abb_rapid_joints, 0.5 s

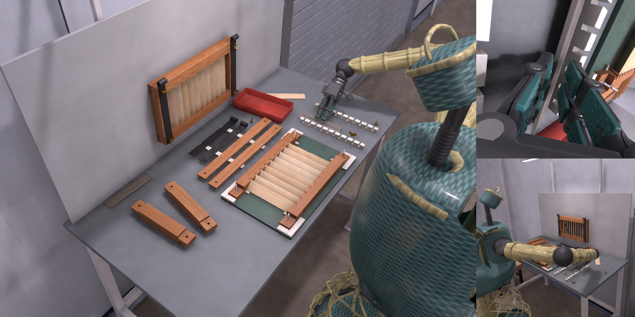R joints 135 77 25 104 -33 -64 -7, 599 -430 19, -7 74 -67, -7 67 74, 18. Torso joints 596. Base. Camera -73 884 1127, 48 -54 -69, -75 -66 0
MoveAbsJ [135.4,77.1,25.0,104.4,-33.4,-64.3,-7.1], vmax, fine, tool0;
g_MoveTo 18.0;
Set_torso [595.6];
Set_base [0.0,0.0,0.0];

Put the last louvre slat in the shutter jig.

MoveAbsJ [143.3,75.1,21.1,108.8,-50.6,-63.6,6.4], vmax, fine, tool0;
Set_base [-0.1,0.0,0.0];
